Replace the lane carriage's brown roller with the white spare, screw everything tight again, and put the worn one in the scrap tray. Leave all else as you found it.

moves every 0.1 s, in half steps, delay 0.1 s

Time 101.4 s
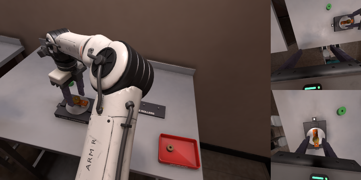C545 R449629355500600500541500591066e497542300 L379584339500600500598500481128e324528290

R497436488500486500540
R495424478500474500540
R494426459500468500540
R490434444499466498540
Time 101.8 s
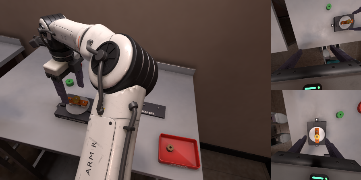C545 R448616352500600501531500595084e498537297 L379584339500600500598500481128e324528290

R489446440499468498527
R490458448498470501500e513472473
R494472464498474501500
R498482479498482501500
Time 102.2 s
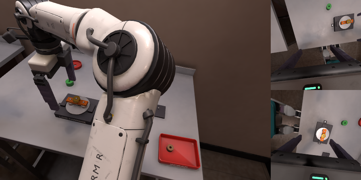C545 R446604340500600501507499600128e502529290 L379584339500600500598500481128e324528290

R498492490498490501500
hold
hold
hold
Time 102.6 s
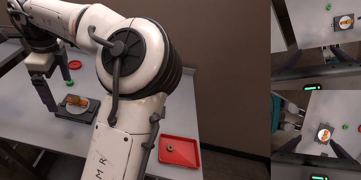C545 R446602337500600500498500600128e503528288 L379584339500600500598500481128e324528290

hold
hold
hold
hold
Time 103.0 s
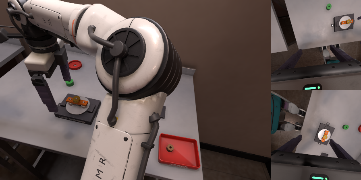C545 R446602337500600500498500600128e503528289 L379584339500600500598500481128e324528290

hold
hold
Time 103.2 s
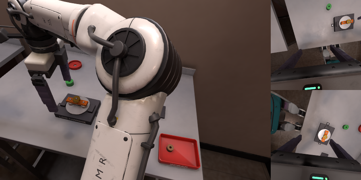C545 R446602337500600500498500600128e503528289 L379584339500600500598500481128e324528290

hold
hold
hold
hold
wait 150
done
